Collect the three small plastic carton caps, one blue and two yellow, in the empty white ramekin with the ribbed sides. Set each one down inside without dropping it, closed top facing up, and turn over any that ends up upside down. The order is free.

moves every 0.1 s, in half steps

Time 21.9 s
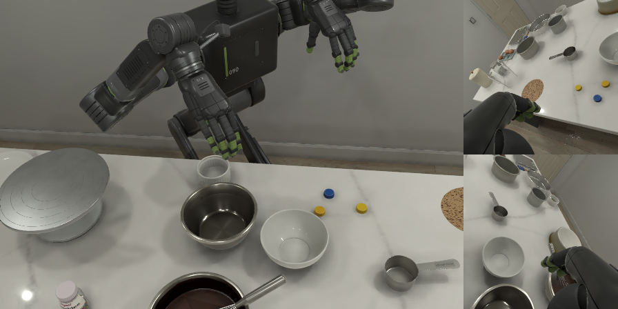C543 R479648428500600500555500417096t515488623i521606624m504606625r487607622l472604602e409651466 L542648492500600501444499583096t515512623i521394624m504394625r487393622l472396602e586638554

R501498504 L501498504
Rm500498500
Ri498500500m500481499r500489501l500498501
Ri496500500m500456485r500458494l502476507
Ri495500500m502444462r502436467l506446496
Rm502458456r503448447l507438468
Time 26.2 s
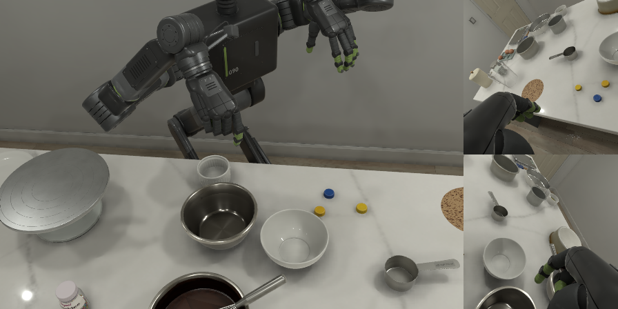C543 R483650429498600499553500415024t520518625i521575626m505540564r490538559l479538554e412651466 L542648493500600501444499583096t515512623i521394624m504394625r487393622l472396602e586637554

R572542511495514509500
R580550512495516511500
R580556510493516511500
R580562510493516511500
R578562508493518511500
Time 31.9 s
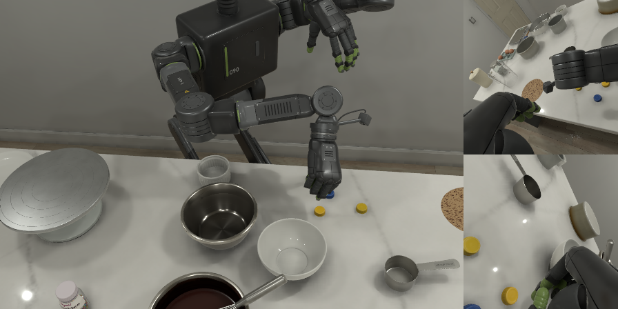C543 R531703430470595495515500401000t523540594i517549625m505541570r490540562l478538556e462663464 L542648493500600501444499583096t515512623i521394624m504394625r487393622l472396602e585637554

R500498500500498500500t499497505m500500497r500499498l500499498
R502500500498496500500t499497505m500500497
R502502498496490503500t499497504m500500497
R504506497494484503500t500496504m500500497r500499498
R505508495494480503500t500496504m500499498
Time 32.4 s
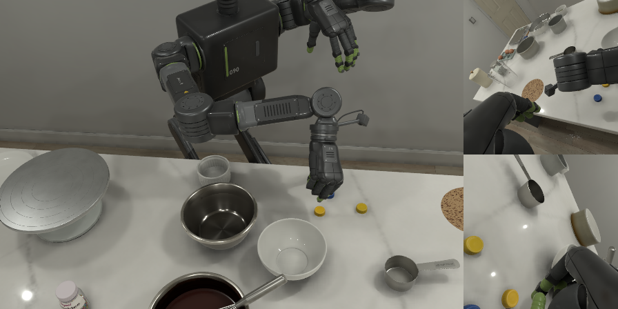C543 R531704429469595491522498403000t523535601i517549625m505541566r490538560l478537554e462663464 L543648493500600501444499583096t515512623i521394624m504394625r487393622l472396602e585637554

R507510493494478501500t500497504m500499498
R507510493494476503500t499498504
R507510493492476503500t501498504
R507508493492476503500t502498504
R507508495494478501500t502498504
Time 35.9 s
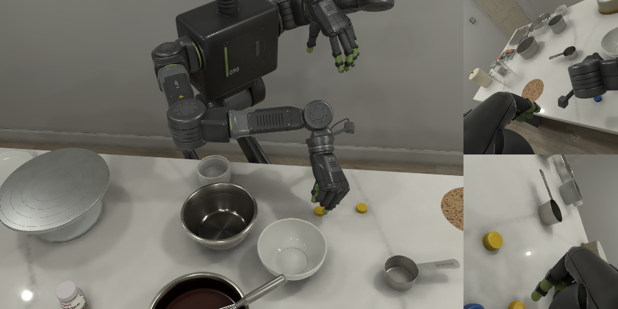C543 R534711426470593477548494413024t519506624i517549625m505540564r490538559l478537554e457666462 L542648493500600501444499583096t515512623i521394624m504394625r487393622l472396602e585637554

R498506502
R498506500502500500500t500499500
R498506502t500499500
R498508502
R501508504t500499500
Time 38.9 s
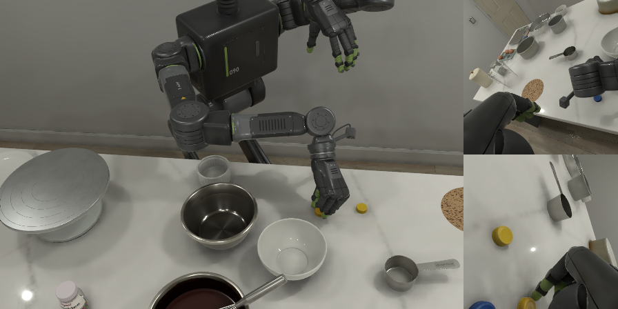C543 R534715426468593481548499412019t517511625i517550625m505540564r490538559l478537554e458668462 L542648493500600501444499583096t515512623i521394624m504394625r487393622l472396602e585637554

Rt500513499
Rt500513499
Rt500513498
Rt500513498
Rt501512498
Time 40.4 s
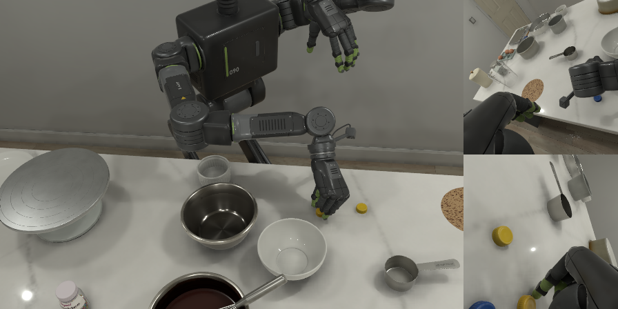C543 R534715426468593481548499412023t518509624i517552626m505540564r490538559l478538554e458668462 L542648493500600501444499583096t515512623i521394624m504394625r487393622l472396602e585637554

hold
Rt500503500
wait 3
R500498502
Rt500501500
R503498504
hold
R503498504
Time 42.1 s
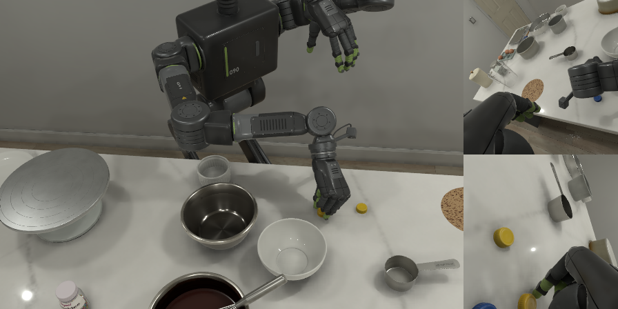C543 R534715426468593481548499412017t518515624i516554626m505540564r490538559l478538554e458668462 L542648493500600501444499583096t515512623i521394624m504394625r487393622l472396602e585637554

Rt500505500
hold
hold
Rt502504500
hold
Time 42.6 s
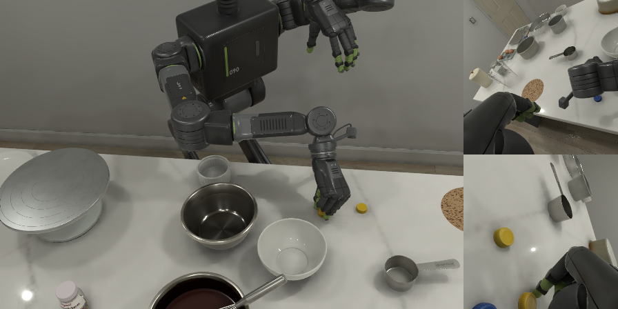C543 R534715426468593481548499412016t518517625i516554626m505540564r490538559l478538554e458668462 L542648493500600501444499583096t515512623i521394624m504394625r487393622l472396602e585637554

hold
Rt502489500i500501500
Rt503490500i500500501
Rt504489499
Rt503491499
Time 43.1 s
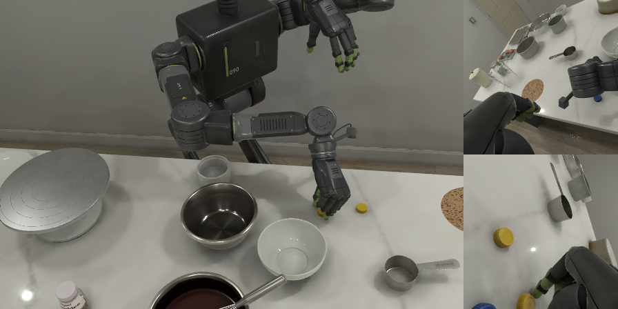C543 R534715426468593481548499412023t520509625i516553626m505540564r490538559l478538554e458668462 L542648493500600501444499583096t515512623i521394624m504394625r487393622l472396602e586637554

Rt501493499
hold
Rt500496500
Rt501498500
Rt501501500
Rt500502500
hold
Rt499503500
Rt497503500
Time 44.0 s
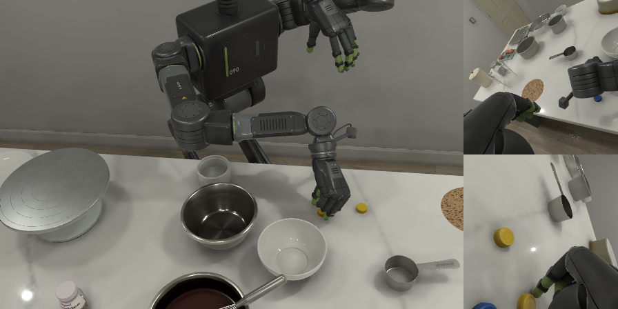C543 R534715426468593481548499412030t521503624i516554626m505540564r490538559l478538554e458668462 L542648493500600501444499583096t515512623i521394624m504394625r487393622l472396602e585637554

R500498502t496503500
R503498504t496500500
R505498505t499500500
R505498505t500501501
R505498505
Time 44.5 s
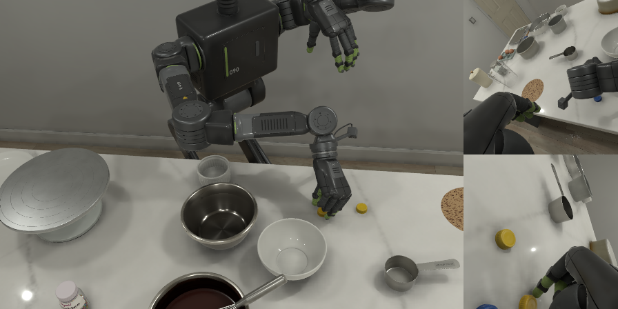C543 R535715426468593481548499412028t517504624i516554626m505540564r490538559l478538554e459668463 L542648493500600501444499583096t515512623i521394624m504394625r487393622l472396602e585637554

hold
R503498504
hold
Rt501499500
Rt501497500
Rt501496500
Rt502507500
Rt501514500
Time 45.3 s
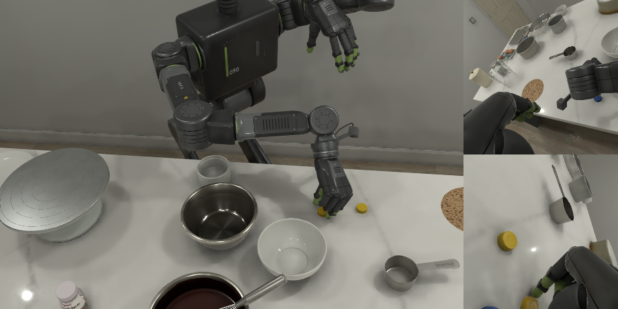C543 R536715427468593481548499412027t518506625i516554626m505540564r490538559l478538554e460668463 L542648493500600501444499583096t515512623i521394624m504394625r487393622l472396602e585637554

hold
Rt500509500
Rt499504500
Rt500503500
R498498500
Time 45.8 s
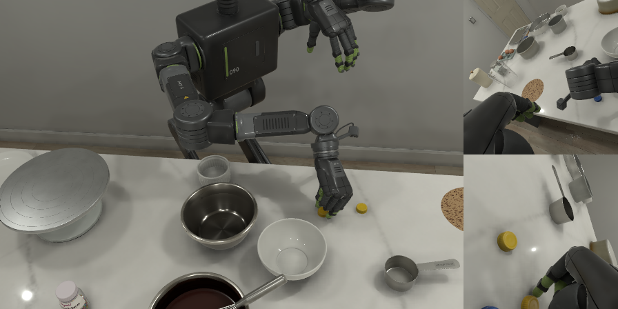C543 R536715427468593481548499412018t517515625i516555626m505540564r490538559l478538554e460668463 L543648493500600501444499583096t515512623i521394624m504394625r487393622l472396602e586637554

Rt501503500
Rt502502500
Rt503502500
Ri500499500
hold
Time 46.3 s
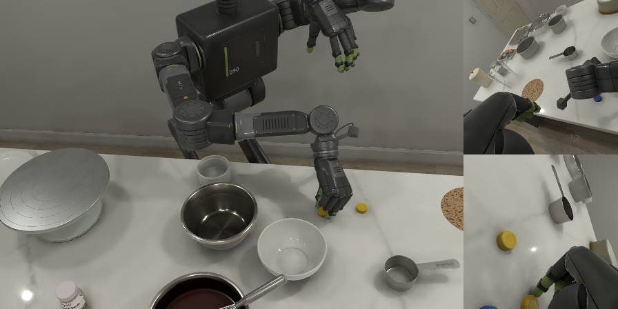C543 R535715427468593481548499412018t518515625i516555626m505540564r490538559l478538554e460668463 L542648493500600501444499583096t515512623i521394624m504394625r487393622l472396602e585637554

Rt502502500
Rt501502500
hold
R500498502
R498496502
R498492502
R496488503
R499482504t500501500
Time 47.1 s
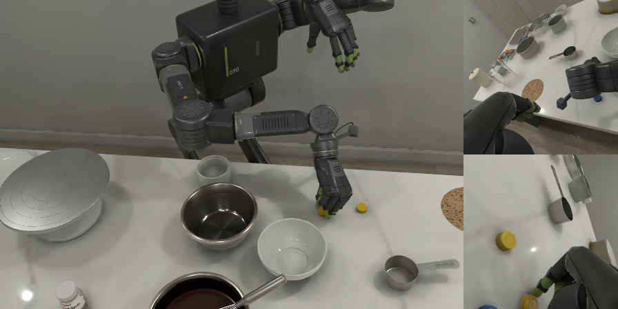C543 R535715427468593481548499412017t519516625i516555627m505540564r490538559l478538554e459668463 L543648493500600501444499583096t515512623i521394624m504394625r487393622l472396602e586637554

R499480504t499501500
R501480504t498501499
R500482502
R500486502
R498490502
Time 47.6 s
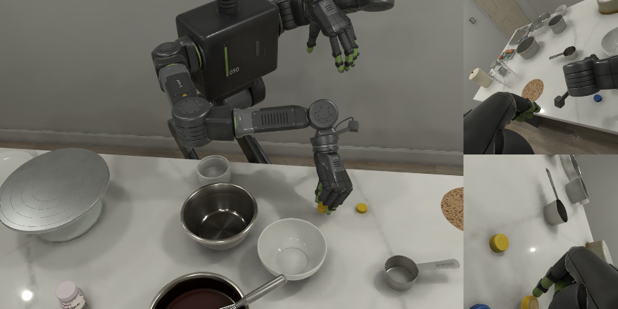C543 R535711427468593481548499412018t517515624i516555627m505540564r490538559l478538554e459666463 L542648493500600501444499583096t515512623i521394624m504394625r487393622l472396602e585637554

R498494502
hold
hold
hold
Rt501506500
hold
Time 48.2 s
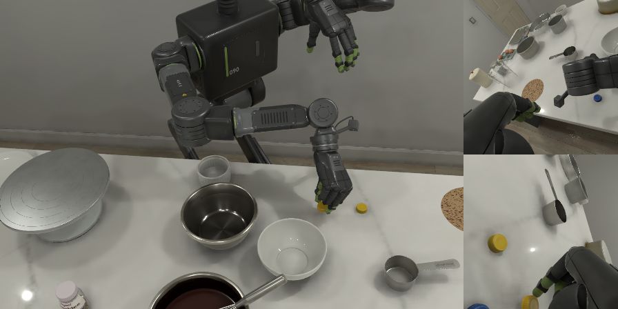C543 R535710427468593481548499412017t518517624i516556627m505540564r490538559l478538554e459665463 L542648493500600501444499583096t515512623i521394624m504394625r487393622l472396602e585637554

Rt500505500
Rt500505500
hold
hold
hold
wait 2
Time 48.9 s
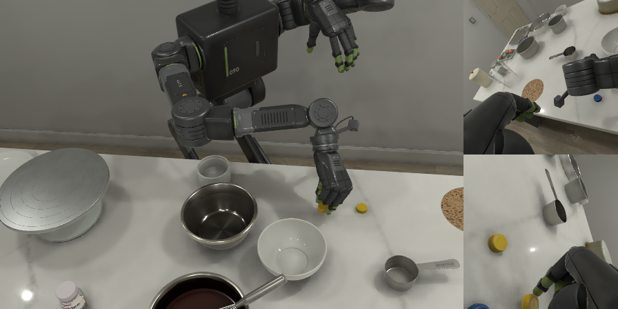C543 R535710427468593481548499412015t518519625i516557627m505540564r490538559l478538554e459665463 L542648493500600501444499583096t515512623i521394624m504394625r487393622l472396602e585637554

R493486507500502500500e498504500
R485474512500506500500
R473456522500512500500
R464446529498518500500
R454446534498522500500
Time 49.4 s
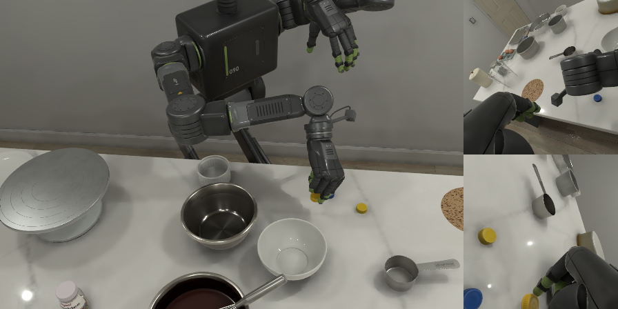C543 R530703431466593483540498409015t518519625i516557627m505540564r490538559l478538554e457663462 L542648493500600501444499583096t515512623i521394624m504394625r487393622l472396602e586637554

R446458535498524500500
R443470538500528500500e473470497
R439478538500530502500e474456501
R437482541500532502500e474446503
R435486539500530502500e471444506
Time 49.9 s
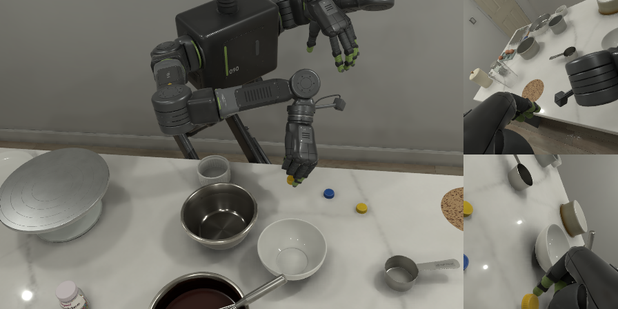C543 R516697440464593491518497402015t518519625i516557627m505540564r490538559l478538554e450655462 L542648493500600501444499583096t515512623i521394624m504394625r487393622l472396602e586637554

R430490538500532502500e469448508
R430486536500532502500e465444511 Le500494502
R428490538500532502500e467446512
R428498538501530504500e468452514
R430490534500528502500e464446519
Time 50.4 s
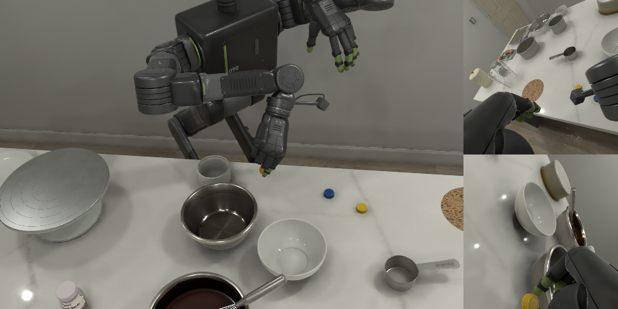C543 R501695447461592499496497400015t518519625i516557627m505540564r490538559l478538554e442642464 L542648493500600500444499583096t515512623i521394624m504394625r487393622l472396602e586637554

R428496534500528502500e460450521
R424494534500524502500e455448522
R420500537500522502500e453450524
R418500537500520502500e447452527
R416506537500520502500e445470524
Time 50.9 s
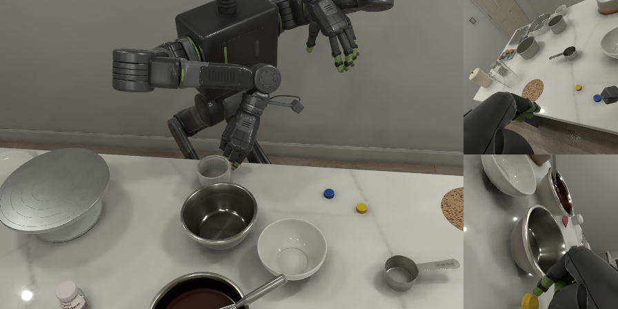C543 R480696456461592507475496403015t518519625i516557627m505540564r490538559l478538554e431630470 L542648493500600501444499583096t515512623i521394624m504394625r487393622l472396602e585638554

R418506533500518502500
R420508533500518502500
R429512530500516502500
R441512526500514502500
R458516520500510500500
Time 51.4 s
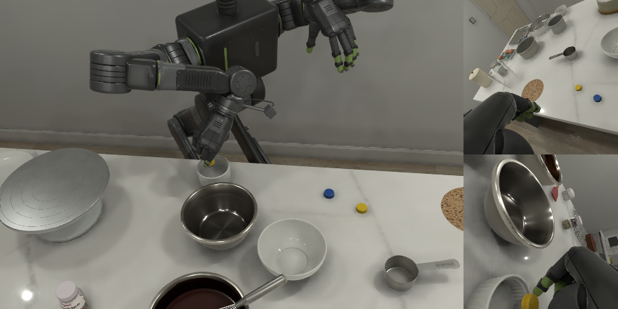C543 R464698462462592511463496407015t518519625i516557627m505540564r490538559l478538554e417631472 L542648493500600501444499583096t515512623i521394624m504394625r487393622l472396602e585638554

R474516514
R489512508
Re502496500
R501498504500502502500
hold
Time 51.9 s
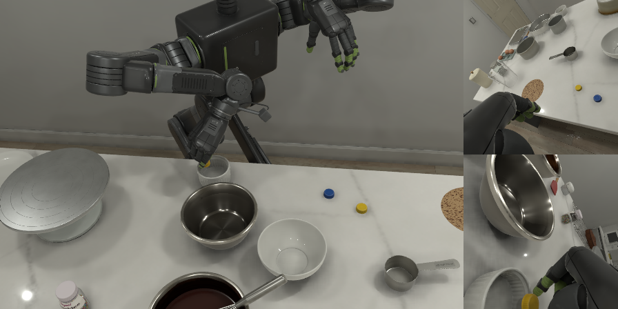C543 R461701464462592513461496408015t518519625i516557627m505540564r490538559l478538554e415632472 L542648493500600501444499583096t515512623i521394624m504394625r487393622l472396602e585637554

hold
hold
R500498502
R500500502
R502504502
R502508502
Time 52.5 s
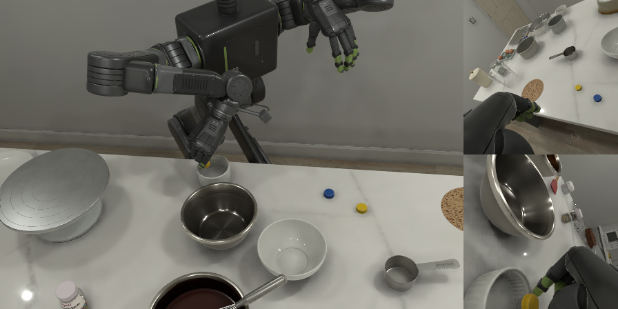C543 R461702464462591513460496408015t518519625i516557627m505540564r490538559l478538554e415632472 L542648493500600501444499583096t515512623i521394624m504394625r487393622l472396602e586638554

R502510502
R501510504
R501510504
R501510504
R500510502
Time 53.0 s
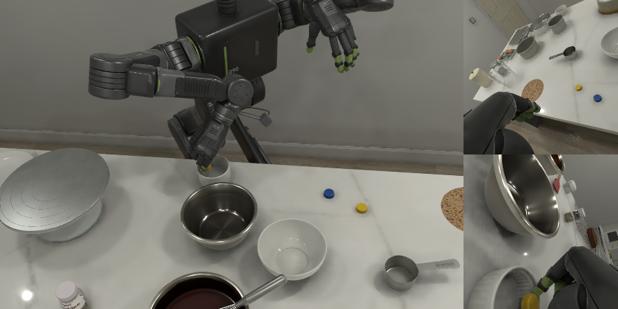C543 R461705464462591513460496408015t518519625i516557627m505540564r490538559l478538554e416633471 L542648493500600501444499583096t515512623i521394624m504394625r487393622l472396602e586638554

R500510502
R500510502
R501512504
R501510504
R500510502
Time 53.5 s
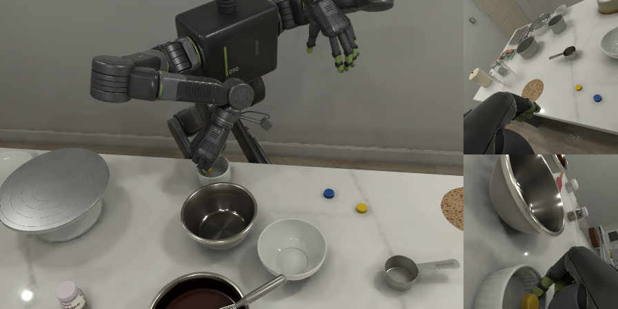C543 R461708464462591513460496408015t518519625i516557627m505540564r490538559l478538554e417635470 L542648493500600501444499583096t515512623i521394624m504394625r487393622l472396602e586638554

R500510502
R500512502
R500512502
R500512502
R500508502
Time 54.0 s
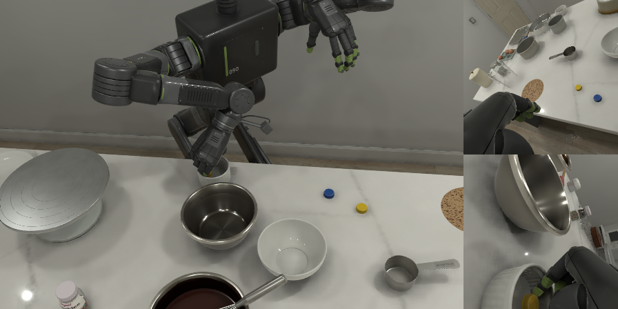C543 R461711464462591513460496408015t518519625i516557627m505540564r490538559l478538554e418636469 L542648493500600501444499583096t515512623i521394624m504394625r487393622l472396602e586638554

R500506502
R500502502
R500502502
Rt500501500
R500500502
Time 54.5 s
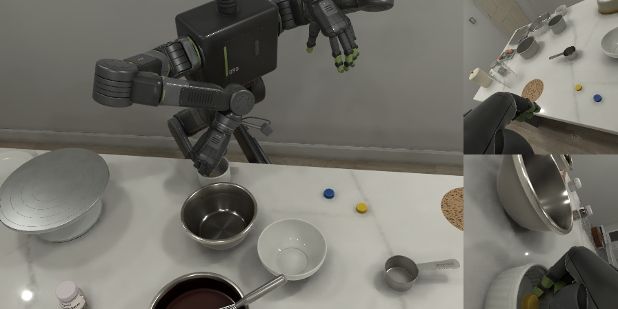C543 R461712464462591513460496408016t518518625i516557627m505540564r490538559l478538554e418637469 L542648493500600501444499583096t515512623i521394624m504394625r487393622l472396602e586638554

R500500502t499500500
R501500504
R501500504
R501500504t500503499
R500500502
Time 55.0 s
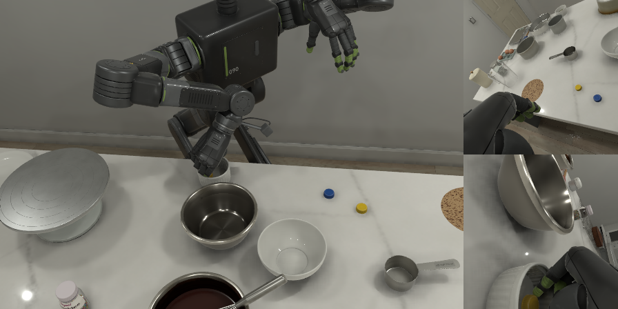C543 R461713464462591513460496408017t517517625i516556627m505540564r490538559l478538554e418637468 L542648493500600501444499583096t515512623i521394624m504394625r487393622l472396602e586638554

R500500502
R500500502
R500500502
R500500502t501503500
R500498502t501505500
hold
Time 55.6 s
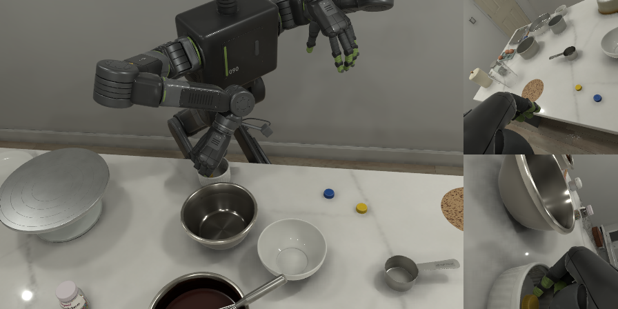C543 R461713464462592513460496408016t517518625i516556627m505540564r490538559l478538554e419637468 L542648493500600501444499583096t515512623i521394624m504394625r487393622l472396602e586638554

hold
Rt502504500
hold
hold
Rt501495500i500499500
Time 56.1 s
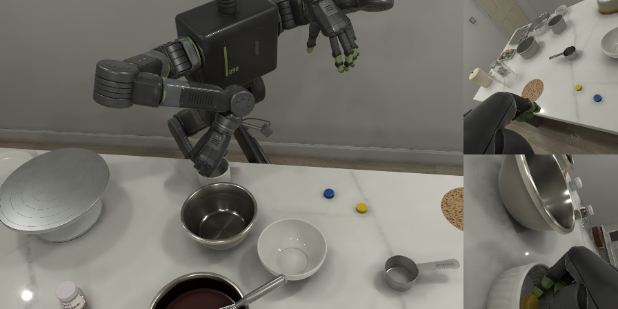C543 R461713464462591513460496408016t517518625i516557627m505540564r490538559l478538554e418637468 L542648493500600501444499583096t515512623i521394624m504394625r487393622l472396602e586638554

Rt503489500i500501500
Rt504489500i500499500
Rt504489499
Rt504490499i500502500
hold
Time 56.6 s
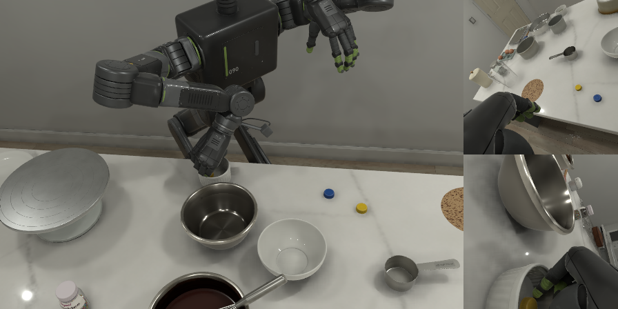C543 R461713464462592513460496408026t520506624i516554626m505540564r490538559l478538554e418637468 L542648493500600501444499583096t515512623i521394624m504394625r487393622l472396602e586638554

Rt501496500
Rt501502500
Rt501507501
Rt501510501
Rt500511500
Rt499512500
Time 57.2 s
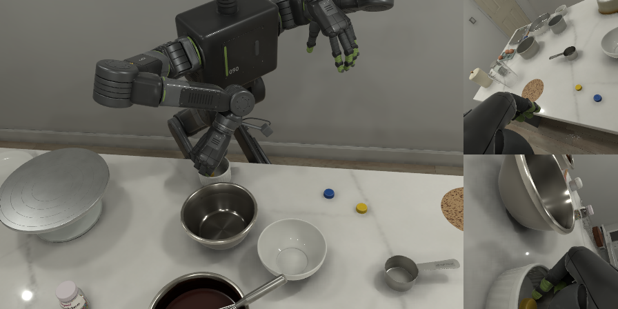C543 R461713464462592513460497408021t519511625i517552626m505540564r490538559l478538554e418637468 L542648493500600501444499583096t515512623i521394624m504394625r487393622l472396602e586638554

hold
Rt499504499
Rt500499499
Rt501494499
Rt501491499
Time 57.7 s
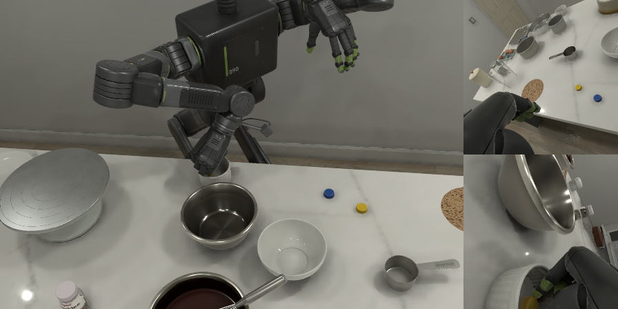C543 R461713464462592513460496408018t518514624i517554626m505540564r490538559l478538554e418637468 L542648493500600501444499583096t515512623i521394624m504394625r487393622l472396602e586638554

R501494504
R499490504t501495500
R500498502t501498501
Rt502504502
Rt500505501
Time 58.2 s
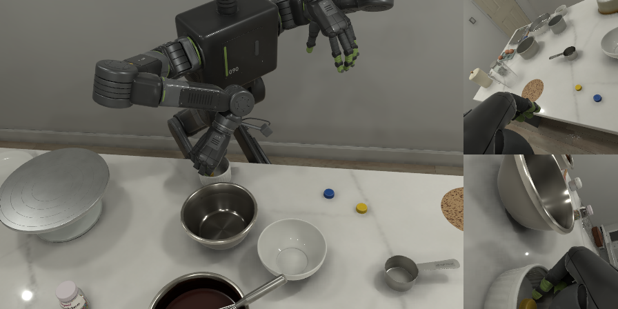C543 R461713464462592513460496408026t519506624i517553626m505540564r490538559l478538554e418637468 L542648493500600501444499583096t515512623i521394624m504394625r487393622l472396602e586638554

Rt499507500
Rt498508500
R500498502t498508499
R501492504
R501486504t501502500
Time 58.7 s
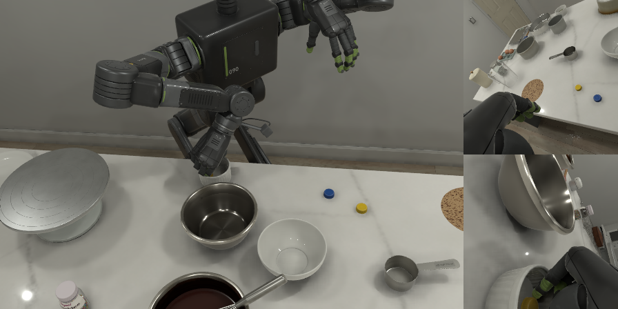C543 R461713464462591513460496408018t517514624i517553626m505540564r490538559l478538554e418637468 L542648492500600501444499583096t515512623i521394624m504394625r487393622l472396602e586638554

R501476504t501497500
R500470502t501496500
R502466502t501495500
R502464502t501497500
R502464502t501500500
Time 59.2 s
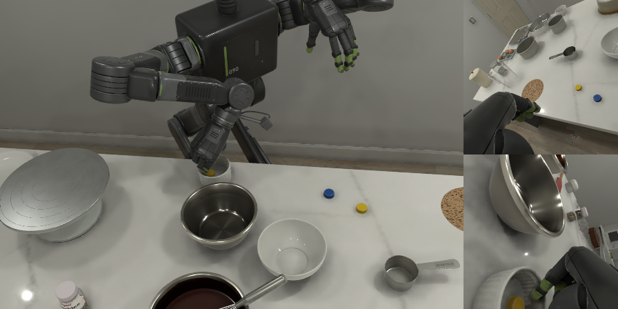C543 R461707464462592513460496408022t518509625i517553626m505540564r490538559l478538554e417635470 L542648493500600501444499583096t515512623i521394624m504394625r487393622l472396602e586638554

R503464504t500502500
R503468504
R503474504
R503480504
R503488504
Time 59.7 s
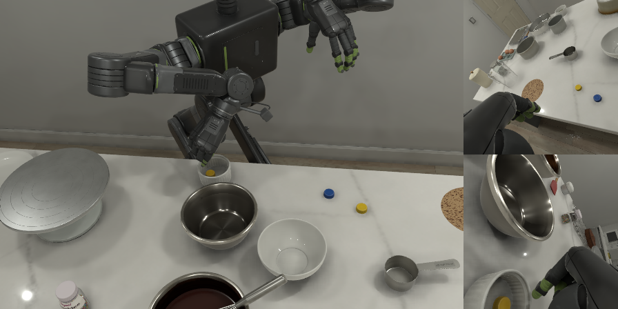C543 R461701464462592513460496408021t518511625i517553626m505540564r490538559l478538554e415633472 L542648493500600501444499583096t515512623i521394624m504394625r487393622l472396602e586638554

hold
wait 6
Rt500495500
hold
hold
Rt500497500
